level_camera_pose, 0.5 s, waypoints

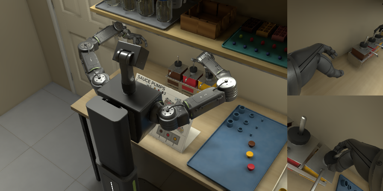R 319 1197 1519, 0 100 0, 64 0 76, 40, tips 13 13 104, 20 66 105, 6 66 105, -8 34 48, -18 33 44. L -82 1148 1778, 39 76 -51, -80 0 -60, 49, tips 13 -8 104, 20 -70 106, 5 -70 106, -8 -34 55, -18 -33 50. Base. Camera 1391, -4 66 75, 100 6 0
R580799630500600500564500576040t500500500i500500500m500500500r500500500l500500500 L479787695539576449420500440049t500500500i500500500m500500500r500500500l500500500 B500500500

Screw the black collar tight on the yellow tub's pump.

R580799630500600499565500576047t500496500i500504500m500504500 L480787694539577449420500440049t500501500
